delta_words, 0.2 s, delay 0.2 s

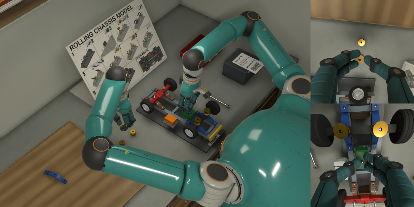R 112 1204 1071, -1 100 0, -62 -1 -79, 5, tips 0 -11 145, 12 10 147, -12 11 147. L -134 1207 997, 0 100 0, -78 0 62, 7, tips 0 12 145, 12 -11 146, -12 -14 146. Base. Camera 1315, -1 74 67, 100 1 0

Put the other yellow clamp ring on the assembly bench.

R right 1 down 12 away 1 tipaway 0 open 8t500494503i500507503m500498500 L left 9 down 54 near 10 tipaway 0 close 7t500492497i500505498m500508497 B500500500
